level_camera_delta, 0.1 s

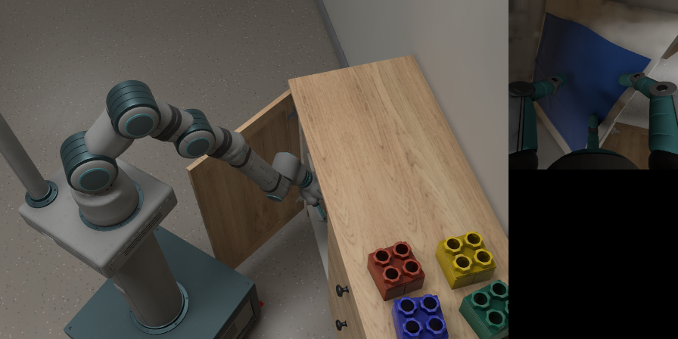R 112 1675 1133, 60 80 4, -80 60 -5, 104, tips 0 -62 179, 53 31 179, -53 31 179. Camera 2152, -8 79 61, 99 11 0

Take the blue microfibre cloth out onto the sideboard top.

R500504500500500500501t500500500i500500500m500500500
